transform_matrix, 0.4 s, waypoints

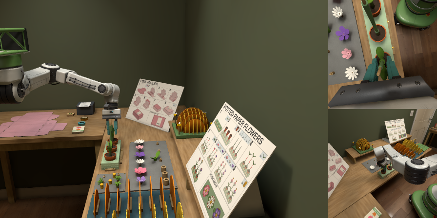R 699 -268 879, -32 -14 -94, -41 91 0, 26. Base. Camera -579 -1016 1445, 90 32 -29, 33 -94 -1
matrix: -0.857 -0.406 -0.318 0.699 -0.381 0.914 -0.139 -0.268 0.347 0.002 -0.938 0.879; gripper: 0.026
base: 0.000 0.000 0.000

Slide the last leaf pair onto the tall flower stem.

matrix: -0.897 -0.298 -0.328 0.679 -0.279 0.955 -0.105 -0.278 0.344 -0.003 -0.939 1.004; gripper: 0.021
